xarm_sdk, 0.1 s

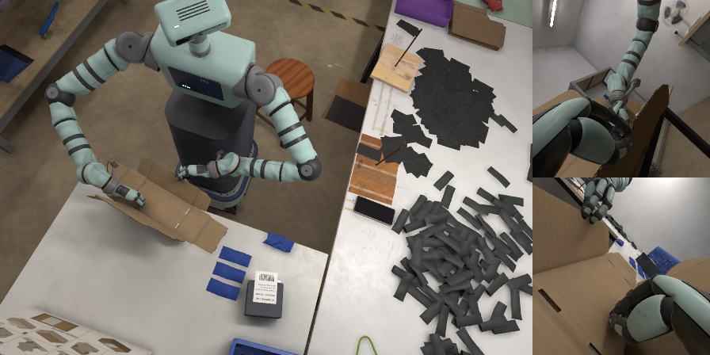R 511 -91 762, 4 31 -95, 13 94 31, 0, tips 16 39 101, 17 47 105, 3 43 103. L 376 27 800, 31 -55 -78, -39 67 -63, 4, tips 14 -39 101, 19 -58 106, 3 -55 106. Base. Camera 819 379 1992, -42 -4 -91, -30 95 10
right.set_servo_cartesian([511.4, -91.0, 761.7, 162.0, 0.0, 172.2])
right.set_gripper_position(0)
right.move_thumb(15.9, 39.2, 100.5)
right.move_index(17.2, 46.8, 105.1)
right.move_middle(3.5, 42.8, 102.7)
left.set_servo_cartesian([375.5, 27.4, 800.1, -140.9, -0.5, -149.9])
left.set_gripper_position(46)
left.move_thumb(13.6, -39.4, 100.7)
left.move_index(19.2, -57.9, 106.2)
left.move_middle(2.8, -54.7, 105.7)
base.move(0.0, 0.0, 0.0)

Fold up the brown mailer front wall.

right.set_servo_cartesian([512.6, -92.5, 749.6, 162.8, 0.0, 172.2])
right.move_thumb(14.5, 41.6, 99.5)
right.move_index(16.7, 37.0, 101.5)
right.move_middle(3.5, 42.2, 102.5)
left.set_servo_cartesian([378.1, 39.5, 796.6, -140.2, -0.6, -151.1])
left.set_gripper_position(0)
left.move_thumb(14.6, -42.3, 98.7)
left.move_index(17.2, -43.8, 101.7)
left.move_middle(3.2, -49.2, 102.8)
base.move(0.1, 0.1, 0.0)
